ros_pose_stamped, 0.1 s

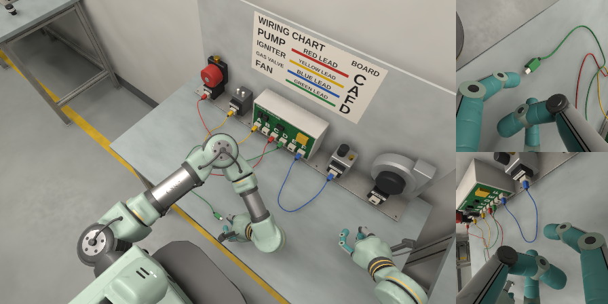R 558 -207 1084, 56 53 -64, -50 -41 -76, 35, tips 0 28 103, 22 12 147, -21 12 147. L 354 110 929, -5 68 -73, -5 73 68, 36, tips 0 -28 103, 21 -13 147, -22 -12 147. Base. Camera 155 -128 1896, 35 39 -85, 71 -71 -3
right_pose: {position: {x: 0.5585, y: -0.2066, z: 1.0839}, orientation: {x: -0.824, y: 0.378, z: -0.158, w: 0.392}}
right_gripper: {position: 0.0354}
right_thumb: {thumb_x: 0.0000, thumb_y: 0.0280, thumb_z: 0.1026}
right_index: {index_x: 0.0215, index_y: 0.0122, index_z: 0.1468}
right_middle: {middle_x: -0.0213, middle_y: 0.0118, middle_z: 0.1468}
left_pose: {position: {x: 0.3540, y: 0.1103, z: 0.9290}, orientation: {x: 0.033, y: -0.930, z: -0.365, w: 0.013}}
left_gripper: {position: 0.0358}
left_thumb: {thumb_x: 0.0000, thumb_y: -0.0283, thumb_z: 0.1026}
left_index: {index_x: 0.0212, index_y: -0.0126, index_z: 0.1466}
left_middle: {middle_x: -0.0215, middle_y: -0.0120, middle_z: 0.1469}
base: {forward: 0.0000, left: 0.0000, turn_left: 0.000}

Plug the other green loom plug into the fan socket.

right_pose: {position: {x: 0.5586, y: -0.2064, z: 1.0839}, orientation: {x: -0.824, y: 0.378, z: -0.158, w: 0.391}}
right_thumb: {thumb_x: 0.0000, thumb_y: 0.0280, thumb_z: 0.1019}
right_index: {index_x: 0.0216, index_y: 0.0122, index_z: 0.1467}
right_middle: {middle_x: -0.0214, middle_y: 0.0118, middle_z: 0.1468}
left_pose: {position: {x: 0.3522, y: 0.1513, z: 0.9051}, orientation: {x: 0.031, y: -0.930, z: -0.365, w: 0.013}}
left_gripper: {position: 0.0359}
left_thumb: {thumb_x: 0.0000, thumb_y: -0.0285, thumb_z: 0.1022}
left_index: {index_x: 0.0213, index_y: -0.0124, index_z: 0.1464}
left_middle: {middle_x: -0.0214, middle_y: -0.0120, middle_z: 0.1469}
